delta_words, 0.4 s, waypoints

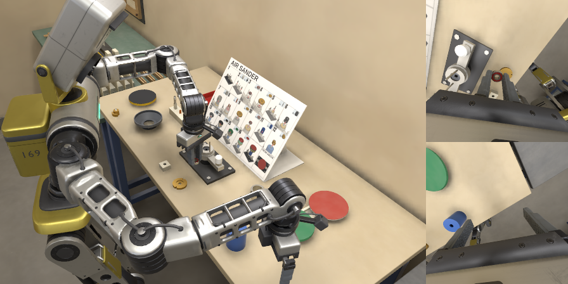R 150 772 542, 0 100 0, 22 0 -98, 110. L -55 822 960, 0 100 0, -67 0 -74, 24. Base. Camera 934, 0 62 79, 100 0 0

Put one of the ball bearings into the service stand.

R right 0 L right 32 up 31 away 98 tipaway 0 close 10 B500500500
